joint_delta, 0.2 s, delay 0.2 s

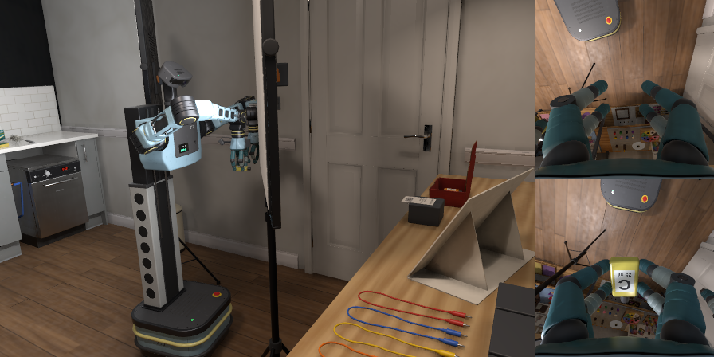R joints 119 16 -106 105 116 -77 -18, 381 5 993, 0 0 -100, -17 98 0, 32, tips 19 -24 131, 19 24 131, -19 24 131, -19 -25 131. L joints 118 54 -107 124 -73 87 141, 384 175 992, 0 1 -100, 26 96 1, 44, tips 19 30 131, 19 -30 131, -19 -30 131, -19 30 131. Torso joints 657. Base. Camera 1175 -1584 1392, -37 89 -25, 93 38 -4

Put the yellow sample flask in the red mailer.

R500499500500500500500485t500512497i500478492m500478492r500522492 L500501500501500500499499t500500500i500500500m500500500r500500500 B526594484
